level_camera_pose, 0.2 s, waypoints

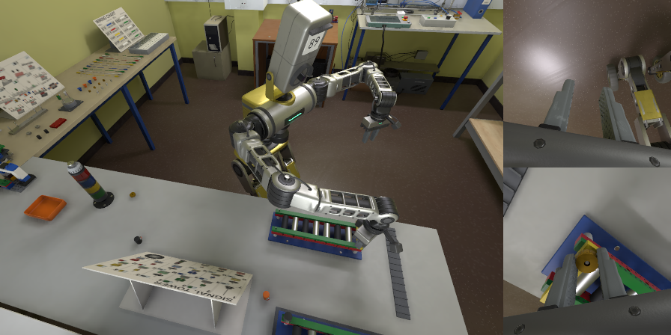R 354 795 351, 0 100 0, -80 0 -60, 24. L 514 738 822, 0 100 0, -95 0 -31, 30. Base. Camera 1665, -3 74 67, 100 4 0
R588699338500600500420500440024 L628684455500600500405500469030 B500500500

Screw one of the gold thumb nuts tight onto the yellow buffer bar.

R588699338500600500401500487000 L628684456
